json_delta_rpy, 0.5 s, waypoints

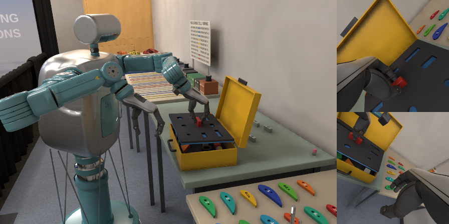R 426 -335 981, 0 0 -100, 100 0 0, 50, tips 15 14 125, 21 80 125, 4 80 125. L 571 -94 935, -5 1 -100, -94 -33 4, 8, tips 16 -35 124, 21 -58 125, 4 -58 125. Base. Camera 684 -1172 1347, -20 92 -33, 98 20 -5

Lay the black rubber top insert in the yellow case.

{"right": {"position": {"x": 0.0, "y": 0.4, "z": 0.1}, "thumb": {"thumb_x": 0.1, "thumb_y": -0.2, "thumb_z": 0.0}}, "left": {"position": {"x": 0.5, "y": -0.3, "z": -4.6}, "rotation": {"roll": -0.1, "pitch": -0.5, "yaw": 0.0}, "grip": 0.00, "thumb": {"thumb_x": 2.8, "thumb_y": -25.5, "thumb_z": -10.9}, "index": {"index_x": -1.3, "index_y": 18.0, "index_z": -7.9}, "middle": {"middle_x": 0.7, "middle_y": 9.7, "middle_z": -4.8}}}
